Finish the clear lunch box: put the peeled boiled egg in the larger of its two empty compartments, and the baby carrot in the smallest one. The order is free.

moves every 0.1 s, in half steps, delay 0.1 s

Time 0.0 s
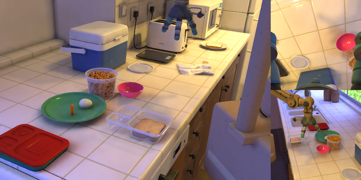C524 R549570572500600500405500470133t500420620i569540620m431540620e602478486

hold
R495500497500496500500
R488504489500492500500
R479506483500484500500
R472508475500478500500
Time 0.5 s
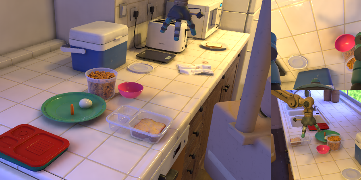C524 R546570570500600500407500464133t500420620i569540620m431540620e601478486

R468512470500472500500
R465516464500470500500
R463514465500468500500
R463512465500466500500
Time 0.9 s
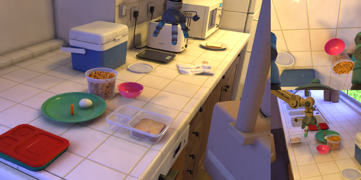C524 R539573563500600500417500444133t500420620i569540620m431540620e599478484

R463512467500466500500
R461512469498468500500
R461512467498468500500
R459510465500468502500
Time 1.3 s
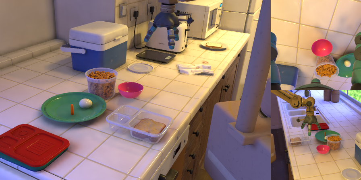C524 R531576555501600500434500425133t500420620i569540620m431540620e595478483

R461510465500468502500
R463512465500466500500
R463514465500466500500
R463514465500468500500
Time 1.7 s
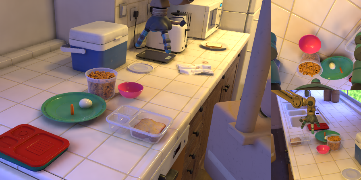C524 R522579548500600500454500411133t500420620i569540620m431540620e592479482

R465512464500470500500
R469512468498472500500
R474510475498476500500
R479508483500482500500
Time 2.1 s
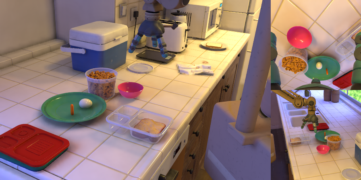C524 R515582541500600500474500403133t500420620i569540620m431540620e588480481

R488504489500490502500
R495500495
R500498498500500500500
hold
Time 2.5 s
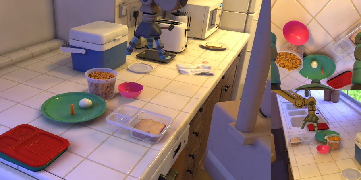C524 R514582540500600500479500402133t500420620i569540620m431540620e588480481

hold
R492500497t500504500i497498500m503498500
R479500493t500507500i494496500m506496500
R458504488t500510500i492495500m508495500
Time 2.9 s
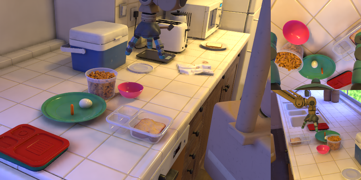C524 R511582539500600500479500402132t500423620i566538620m434538620e586481481

R437508482t500511499i491495499m509495499
R424514478t500511499i491495499m509495499
R422520476t500511499i491495499m509495499
R422526474t500511500i491495500m509495500
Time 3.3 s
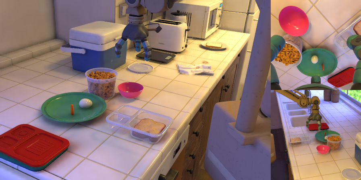C524 R496585535501600500479500402107t500437619i555532620m445532620e577486482

R424528476t500511500i490494500m510494500
R426530478500502502500t500511500i490494500m510494500
R429530481t500511500i490494500m510494500
R433530481t500504500i496498500m504498500
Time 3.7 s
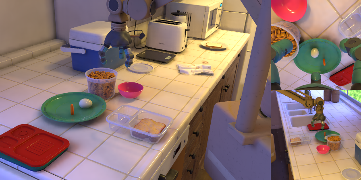C524 R480592530500600500478500403082t500450619i545526620m455526620e566495484

R437532482t500512498i485491497m515491497
R443534482t500502500i498499500m502499500
R449538483500502500500t500501500i498499500m502499500
R451542482t500498501
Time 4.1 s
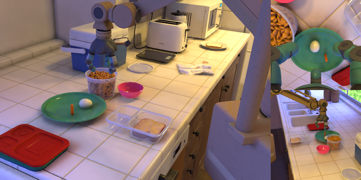C524 R467600526500600500477500403068t500455619i538522619m462522619e557505484

R453546484
R454550488
R456556490500502502500
R461560493
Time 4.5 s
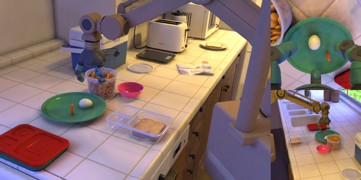C524 R457611523500600500476500403069t500455620i539522619m461522619e549516484

R467560496
R477552497500502500500
R485538496
R492522497
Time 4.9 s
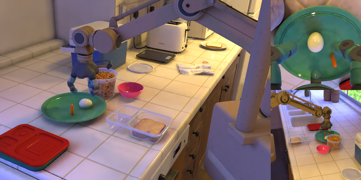C524 R452622522500600500475500403069t500455620i539522619m461522619e543527485

R498508498
hold
hold
hold
hold
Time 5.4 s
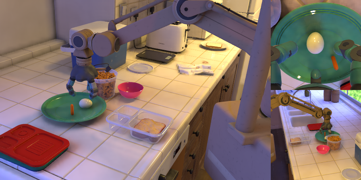C524 R451623522500600500475500403069t500455620i539522619m461522619e543528485

R500506500
R502514500
R502524500
R502528500
R500530500
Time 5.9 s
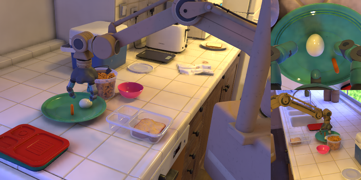C524 R451627522500600500475500403069t500455620i539522619m461522619e542531486

R500530502
R502526500
R502518500
R502508498
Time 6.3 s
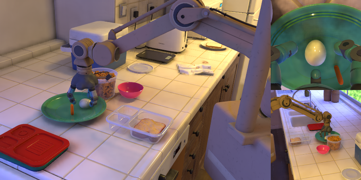C524 R452634522500600500475500403069t500455620i539522619m461522619e541535486

hold
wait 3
Rt500502500i499499500m501499500
Rt500505500i496498500m504498500
hold
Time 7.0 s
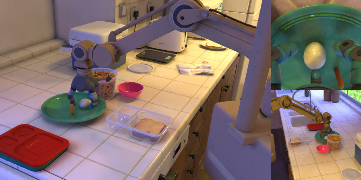C524 R452634522500600500475500403067t500456620i538522619m462522619e541535486

Rt500505500i496498500m504498500
Rt500505500i496498500m504498500
Rt500505500i496498500m504498500
Rt500505500i496498500m504498500
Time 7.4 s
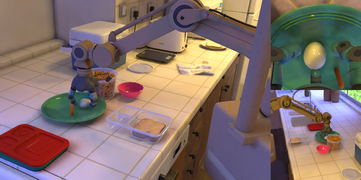C524 R452634522500600500475500403056t500462620i534519619m466519619e541535486

Rt500505500i496498500m504498500
Rt500505500i496498500m504498500
Rt500505500i496498500m504498500
Rt500505500i496498500m504498500
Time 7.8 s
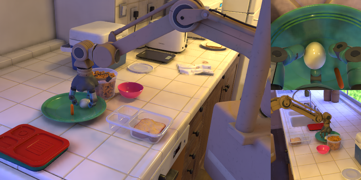C524 R452634522500600500475500403046t500468620i530517619m470517619e541535486

Rt500505500i496498500m504498500
Rt500505500i496498500m504498500
Rt500505500i496498500m504497500
Rt500506500i496497500m505497500
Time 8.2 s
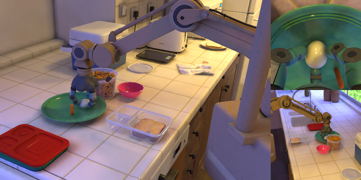C524 R452634522500600500475500403039t500473620i527515620m473516620e541535486

Rt500506500i495497500m505497500
Rt500507499i495497499m506497499
Rt500502499i494496499m507496499
R500498500i493496499m507496499
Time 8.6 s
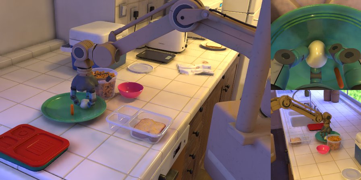C524 R452634522500600500475500403033t500476621i525514621m475514621e541535486

R500494500t500505497i495497497m505497497
R500490500t500508497i493496496m507496496
R502484500t500509497
R502480500
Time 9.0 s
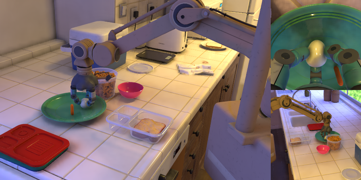C524 R452632522500600500475500403029t500478620i523513620m477513621e541533486

R500480500
R500482500m506496496
R500488500
R500492500
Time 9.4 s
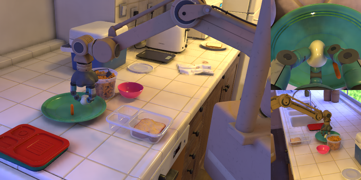C524 R452629522500600500475500403028t500479620i523513620m478513620e542531486

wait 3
Rt500503498i495497497m504498498
Rt500498499i498499498m501499499
Rt500494499i501501499m498501499
Rt500494499i502501499m498501499
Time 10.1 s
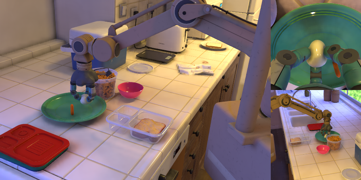C524 R451628522500600500475500403030t500477620i523513620m477513620e542531486

Rt500495499m498501499
hold
Rt500499500
hold
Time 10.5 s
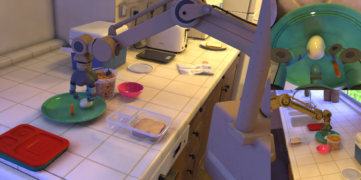C524 R451628522500600500475500403036t500471619i525514619m475514619e542531486

hold
R500504500t500497500i503502500m497502500
R500510498t500493500i506503500m494503500
R502516498t500490500i509505500m492505500
R502518500500502500500t500491500m492504500
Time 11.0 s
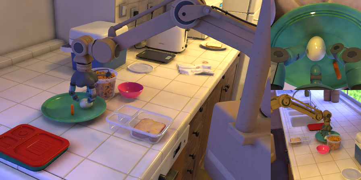C524 R451630522500600500475500403046t500466619i529517619m471517619e542533486

R502520502
R500520500
R500516500500502500500
R500510500i501501500
